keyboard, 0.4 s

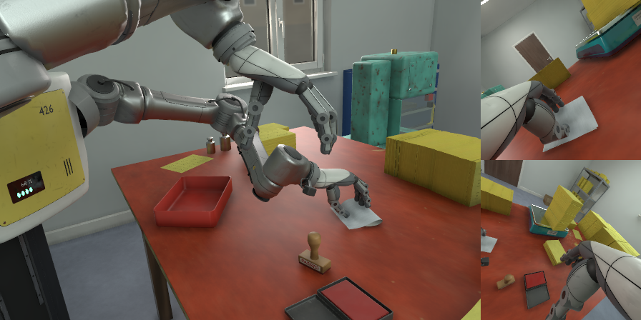R 57 154 514, 0 100 0, 95 0 -30, 104, tips 9 -10 133, 25 112 135, 7 113 135, -11 113 131. L 252 438 804, 34 93 10, -89 36 -28, 39, tips 16 -36 133, 25 -94 137, 7 -89 136, -11 -90 132. Camera 458, -3 33 94, 100 8 0

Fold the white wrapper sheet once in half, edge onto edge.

L> d2 f4 k5 e4 j13 index 0 5 -1
